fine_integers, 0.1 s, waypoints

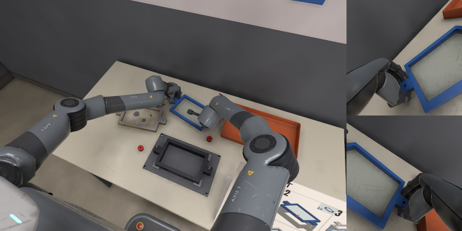R 679 -122 879, 0 0 -100, 97 -24 0, 24, tips 16 26 123, 25 66 125, 6 66 125, -14 43 56. L 742 111 878, 0 0 -100, -97 26 0, 24, tips 16 -27 123, 25 -68 124, 6 -68 124, -13 -40 64. Base. Camera 156 -164 1699, 50 24 -83, 39 -92 -3
67929,-12168,87879,24754,19332,61,2395,1571,2581,12311,2527,6643,12495,560,6608,12507,-1353,4256,5649,74175,11055,87801,19075,-24949,-38,2437,1638,-2703,12278,2544,-6786,12398,560,-6793,12415,-1317,-4028,6355,0,0,0

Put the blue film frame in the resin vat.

67818,-12204,90108,24733,19389,62,898,1818,5270,11419,2426,5166,12067,560,5171,11955,-1338,4219,5682,74019,10977,90074,19107,-24914,-45,964,1887,-4932,11537,2444,-5439,12058,560,-5372,11929,-1316,-4030,6122,7,0,6
